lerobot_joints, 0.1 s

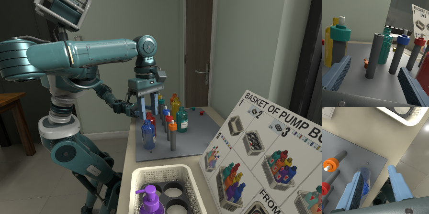R joints 76 132 -70 124 -77 92 73, 162 -522 1020, 0 -1 -100, -98 -21 0, 42. L joints 40 8 -95 100 -53 -36 -88, 339 -227 896, 51 -86 0, -86 -51 0, 80. Torso joints 381. Base. Camera -114 -1010 1241, 52 78 -34, 82 -57 -4
{"right_j1.pos": 75.7, "right_j2.pos": 131.8, "right_j3.pos": -69.7, "right_j4.pos": 124.4, "right_j5.pos": -77.1, "right_j6.pos": 92.4, "right_j7.pos": 72.7, "right_grip.pos": 38, "left_j1.pos": 40.2, "left_j2.pos": 7.7, "left_j3.pos": -95.2, "left_j4.pos": 100.1, "left_j5.pos": -52.6, "left_j6.pos": -36.4, "left_j7.pos": -87.7, "left_grip.pos": 73, "t1.pos": 381.4, "forward.pos": 0.0, "left.pos": 0.0, "turn_left.pos": 0.0}

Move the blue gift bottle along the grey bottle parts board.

{"right_j1.pos": 76.3, "right_j2.pos": 130.3, "right_j3.pos": -69.8, "right_j4.pos": 126.4, "right_j5.pos": -77.1, "right_j6.pos": 92.7, "right_j7.pos": 67.6, "right_grip.pos": 38, "left_j1.pos": 40.1, "left_j2.pos": 7.7, "left_j3.pos": -95.2, "left_j4.pos": 100.0, "left_j5.pos": -52.8, "left_j6.pos": -36.3, "left_j7.pos": -87.6, "left_grip.pos": 73, "t1.pos": 381.9, "forward.pos": 0.0, "left.pos": 0.0, "turn_left.pos": 0.0}
